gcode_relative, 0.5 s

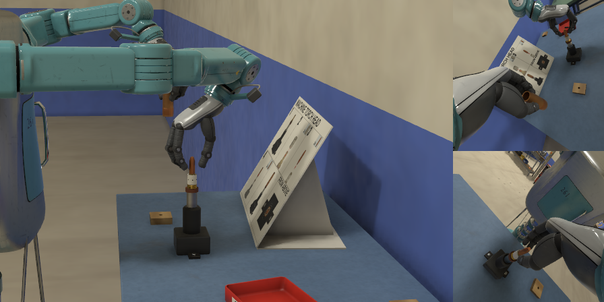R 452 -2 189, 0 0 -100, -98 -19 0, 25, tips 15 27 124, 24 67 125, 7 66 125. L 425 335 279, 1 0 -100, -79 61 0, 18, tips 16 -30 124, 25 -64 125, 7 -63 124. Base. Camera 303 -1497 545, 14 97 -22, 99 -14 2

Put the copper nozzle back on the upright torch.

T1 G91 G1 X0.1 Y0.3 Z-0.1 A0.0 B0.0 C0.0 S16.6
T1 M100 (thumb) 0.0 4.0 0.0
T1 M100 (index) 0.0 -3.0 0.0
T1 M100 (middle) 0.0 -5.1 0.0
T2 G91 G1 X0.0 Y0.0 Z0.0 A0.0 B0.0 C0.0 S3.1
